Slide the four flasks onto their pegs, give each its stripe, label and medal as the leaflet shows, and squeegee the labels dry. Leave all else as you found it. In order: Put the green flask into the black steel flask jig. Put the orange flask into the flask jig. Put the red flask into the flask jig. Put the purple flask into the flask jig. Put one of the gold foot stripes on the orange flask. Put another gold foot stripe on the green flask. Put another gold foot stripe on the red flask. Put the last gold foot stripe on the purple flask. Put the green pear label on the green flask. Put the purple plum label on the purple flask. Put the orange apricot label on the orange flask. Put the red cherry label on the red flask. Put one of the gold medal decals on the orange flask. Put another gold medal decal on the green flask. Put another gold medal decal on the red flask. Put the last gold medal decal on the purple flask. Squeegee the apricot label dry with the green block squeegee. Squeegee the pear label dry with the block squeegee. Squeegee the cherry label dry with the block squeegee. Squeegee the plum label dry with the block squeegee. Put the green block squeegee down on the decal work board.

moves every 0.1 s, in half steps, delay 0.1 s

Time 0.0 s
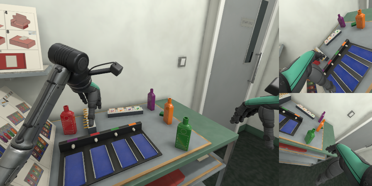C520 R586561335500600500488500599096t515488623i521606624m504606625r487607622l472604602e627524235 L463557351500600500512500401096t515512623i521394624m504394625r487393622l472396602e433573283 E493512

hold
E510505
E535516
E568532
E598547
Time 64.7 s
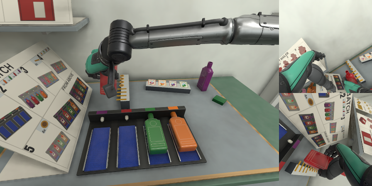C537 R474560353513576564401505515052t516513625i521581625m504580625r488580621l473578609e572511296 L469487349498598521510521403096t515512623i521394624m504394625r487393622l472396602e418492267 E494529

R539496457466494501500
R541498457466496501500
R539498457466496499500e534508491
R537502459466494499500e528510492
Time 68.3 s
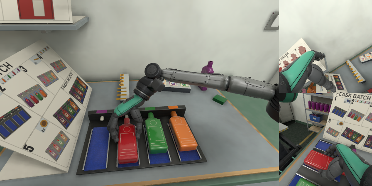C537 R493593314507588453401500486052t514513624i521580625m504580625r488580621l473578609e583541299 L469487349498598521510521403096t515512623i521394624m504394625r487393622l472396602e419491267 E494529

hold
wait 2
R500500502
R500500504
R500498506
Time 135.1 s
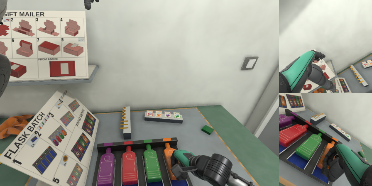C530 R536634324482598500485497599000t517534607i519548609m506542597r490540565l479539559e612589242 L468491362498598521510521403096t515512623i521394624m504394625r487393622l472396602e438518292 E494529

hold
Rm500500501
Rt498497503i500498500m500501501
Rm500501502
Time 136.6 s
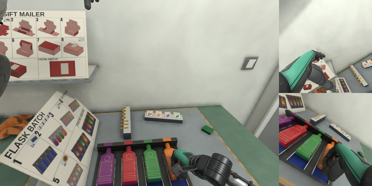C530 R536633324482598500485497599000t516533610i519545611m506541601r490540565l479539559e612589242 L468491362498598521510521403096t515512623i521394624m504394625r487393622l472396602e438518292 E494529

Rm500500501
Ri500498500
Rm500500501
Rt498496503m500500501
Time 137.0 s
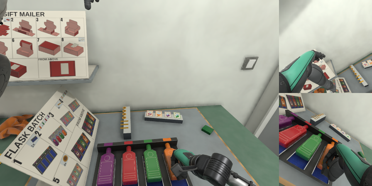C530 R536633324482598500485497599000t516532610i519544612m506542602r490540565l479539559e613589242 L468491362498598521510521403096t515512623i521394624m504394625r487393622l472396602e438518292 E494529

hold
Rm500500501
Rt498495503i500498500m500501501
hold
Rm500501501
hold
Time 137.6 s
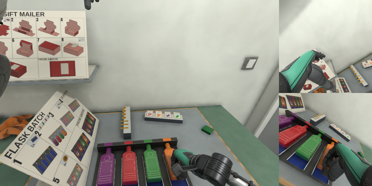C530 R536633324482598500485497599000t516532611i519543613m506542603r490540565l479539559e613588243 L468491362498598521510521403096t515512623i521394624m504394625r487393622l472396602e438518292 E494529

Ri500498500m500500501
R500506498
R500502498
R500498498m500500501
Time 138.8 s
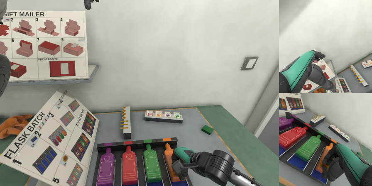C530 R536630324482598500485497599003t509524616i520541614m506542606r490540565l479539559e613588243 L468491362498598521510521403096t515512623i521394624m504394625r487393622l472396602e438518292 E494529

Rt499497502m500501501
Rm500501501
Rt499497501m500500501
Rt502492503i499509500m501497487r500500501l500500501
R502502498t507491497i498524494m501500467
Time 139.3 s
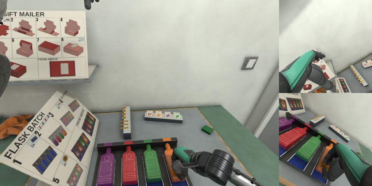C530 R536630324482598500485497599007t508520619i520541614m505543607r490540565l479539559e613588243 L468491362498598521510521403096t515512623i521394624m504394625r487393622l472396602e438518292 E494529

R506502494t508498487
R508502490
R508504488t502507491
R508504486t501509497
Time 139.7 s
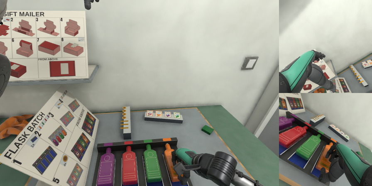C530 R538630323482598500485497599022t516516608i518564608m506543575r490540566l479539560e614586242 L468491362498598521510521403096t515512623i521394624m504394625r487393622l472396602e438518292 E494529

R510504486t502512499
R510504486t500503499i500496499m500500499r500500499l500500499
R510504486t500501500i499500500m499500500r501500500l501500500
R510504486t500502500i500501500r500500501
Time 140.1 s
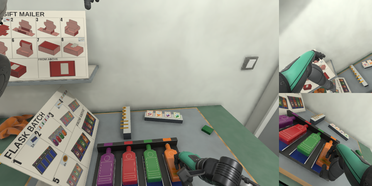C530 R540631320482598500485497599013t517526606i518563607m506543574r490540566l479539559e616584239 L468491362498598521510521403096t515512623i521394624m504394625r487393622l472396602e438518292 E494529

R508504488r500500501
R506506492t500501499i500499499m501500500e508488498
R504508496t501504498i501494498m501500498r500500497l500500498
R502508498t501501500i500500501m501500500r500500499l499500500
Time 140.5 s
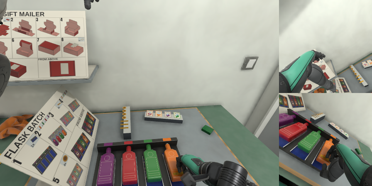C530 R541632318482598500485497599011t517528606i518564607m506543574r490540566l479539560e619581237 L468491362498598521510521403096t515512623i521394624m504394625r487393622l472396602e438518292 E494529

R500506498t500501501
Ri499503501m500500501r500500501l500500501
hold
hold
hold
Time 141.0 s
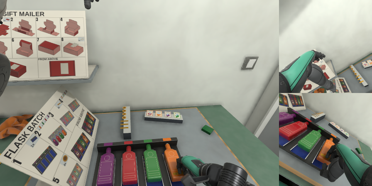C530 R541633317482598500485497599010t517529607i518564608m507543574r490540566l479539559e619581237 L468491362498598521510521403096t515512623i521394624m504394625r487393622l472396602e438518292 E494529

R498500502
R496502502
hold
R498502502
hold
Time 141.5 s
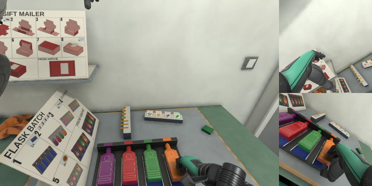C530 R541634318482598500485497599010t517529607i518564608m507543574r490540566l479539559e618581237 L468491362498598521510521403096t515512623i521394624m504394625r487393622l472396602e438518292 E494529

hold
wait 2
R500502500
R498506500
R498506500
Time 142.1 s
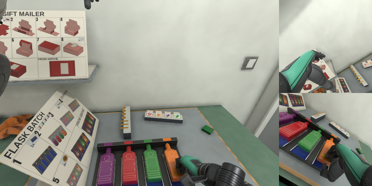C530 R541634318482598500485497599010t517529607i518564608m507543574r490540566l479539559e618582237 L468491362498598521510521403096t515512623i521394624m504394625r487393622l472396602e438518292 E494529

R498506498
Ri500501501
R500504498
hold
Ri499502502
hold
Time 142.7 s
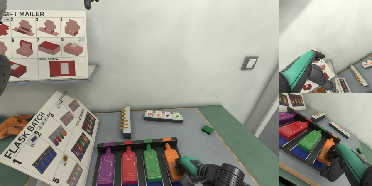C530 R541635318482598500485497599010t517529607i518564607m507543574r490540566l479539559e617582237 L468491362498598521510521403096t515512623i521394624m504394625r487393622l472396602e438518292 E494529

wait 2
R500506500i499502502
hold
R500506502i499503503
hold
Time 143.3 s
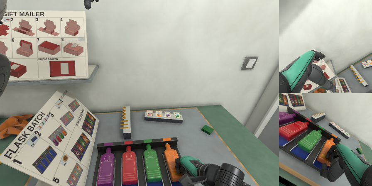C530 R541635318482598501485497599009t517529607i518563607m507543574r490540566l479539559e617583237 L468491362498598521510521403096t515512623i521394624m504394625r487393622l472396602e438518292 E494529

R500504502i499504503
hold
R500506502
R500506502i499505503
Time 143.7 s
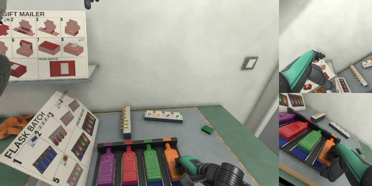C530 R540635319482598501485497599009t517529607i518563607m507543574r490540566l479539559e617583238 L468491362498598521510521403096t515512623i521394624m504394625r487393622l472396602e438518293 E494529

R500506502
R500504502
hold
Ri499505503
R500506500
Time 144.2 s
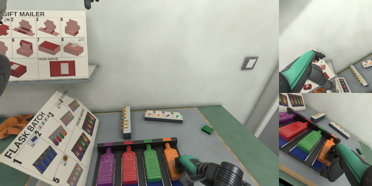C530 R540634319482598501485497599010t517529607i518564608m507543574r490540566l479539559e617583238 L468491362498598521510521403096t515512623i521394624m504394625r487393622l472396602e438518293 E494529

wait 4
R500504502
R500504504
R500506504
hold
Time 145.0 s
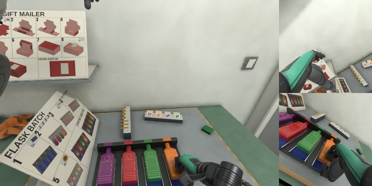C530 R540634320482598501485497599010t517529607i517565608m507543574r490540566l479539559e617583238 L468491362498598521510521403096t515512623i521394624m504394625r487393622l472396602e438518293 E494529

R500506502i499503502
R500504504
hold
hold
R500506502
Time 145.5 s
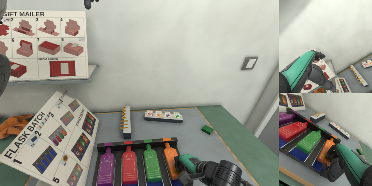C530 R540634320482598500485497599010t517529607i517565608m507543574r490540566l479539559e617584239 L468491362498598521510521403096t515512623i521394624m504394625r487393622l472396602e438518293 E494529

hold
R502504500
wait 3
R502504502
R506504502
R510504502i499503502
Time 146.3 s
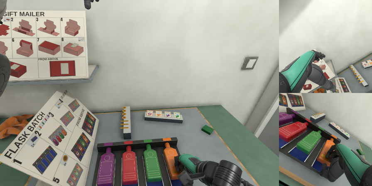C530 R540634320482598500485497599010t517529607i517565608m507543574r490540566l479539559e617584239 L468491362498598521510521403096t515512623i521394624m504394625r487393622l472396602e438518293 E494529

R512506502
R512506502
R514506500i499502502
R512506500
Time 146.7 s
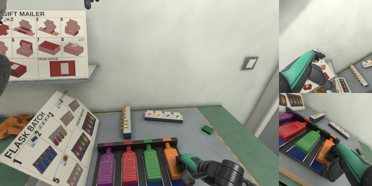C530 R542634321482598501485497599011t517529607i517566608m507543574r490540566l479539559e618582238 L468491362498598521510521403096t515512623i521394624m504394625r487393622l472396602e438518292 E494529

R504508500
R496506500i499501502
R490506498
R488504498
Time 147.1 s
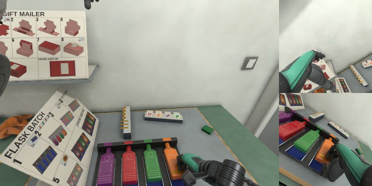C530 R543634321482598501485497599010t517529607i517565608m507543574r490540566l479539559e618582238 L468491362498598521510521403096t515512623i521394624m504394625r487393622l472396602e438518292 E494529

R486504496
R484502496
R484502496
R486504498
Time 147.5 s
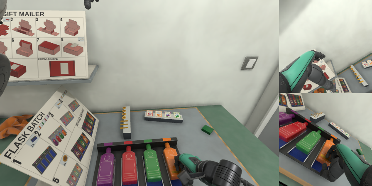C530 R540634320482598500485497599010t517529607i517565608m507543574r490540566l479539559e616584239 L468491362498598521510521403096t515512623i521394624m504394625r487393622l472396602e438518292 E494529

R488502498i500501501
R490502498
R490504498i500501500
R490502498
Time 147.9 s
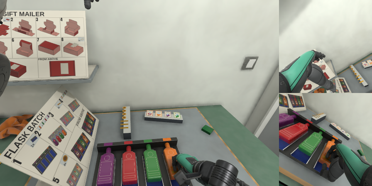C530 R537634320482598500485497599010t517529607i517565609m507543574r490540566l479539559e615586239 L468491362498598521510521403096t515512623i521394624m504394625r487393622l472396602e438518292 E494529

R492502498
hold
Ri499500500
Ri500499500
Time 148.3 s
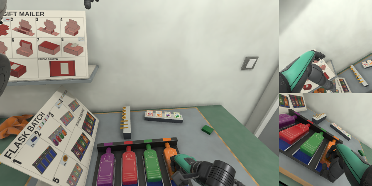C530 R536634320482598500485497599010t517529607i517565608m507543574r490540566l479539559e614587239 L468491362498598521510521403096t515512623i521394624m504394625r487393622l472396602e438518292 E494529

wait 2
R498484502
R496468508
R486458520500500498500
R471460529500502496500
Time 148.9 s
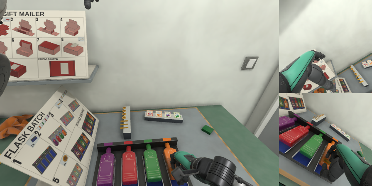C530 R535630321482598500485497599010t517529607i517565608m507543574r490540566l479539559e614587241 L468491362498598521510521403096t515512623i521394624m504394625r487393622l472396602e438518292 E494529

R455468539500502494500
R445476547500502494500
R439480551500502494500
R441480553500502494500
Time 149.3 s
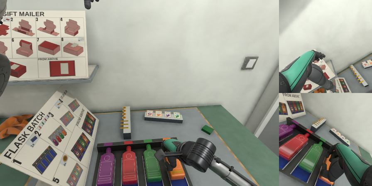C530 R526624330486599500487498599010t517529607i517565608m507543574r490540566l479539559e603595252 L468491362498598521510521403096t515512623i521394624m504394625r487393622l472396602e438518292 E494529

R441480551500502494500
R441482551500502494500
R441482551500502494500
R441480551502502494500
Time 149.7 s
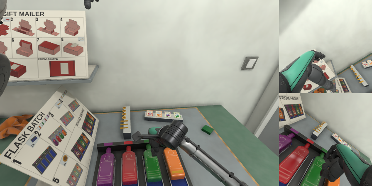C530 R513620342491600499488500599010t517529607i517565608m507543574r490540566l479539559e587600267 L468491362498598521510521403096t515512623i521394624m504394625r487393622l472396602e438518292 E494529

R443480549502502494500
R447484545500502494500
R453486537500502496500
R463486529502502496500
